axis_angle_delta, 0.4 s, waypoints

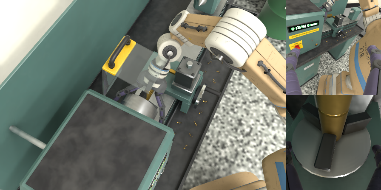R 404 -465 1111, 51 34 -79, -71 69 -16, 126, tips 0 -83 141, 0 83 141. L 292 90 1345, -6 -92 -39, -96 -6 28, 126, tips 0 75 146, 0 -74 147. Camera 469 -139 1900, -11 -43 -90, -96 29 -2

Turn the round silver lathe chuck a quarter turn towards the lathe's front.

right position: 0.5 0.0 -0.5; rotation: 0.36 0.35 -0.87 0.6; thumb: 0.0 0.1 0.0; index: 0.0 -0.3 0.2
left position: 0.0 0.0 0.0; rotation: -0.66 -0.60 -0.45 0.1
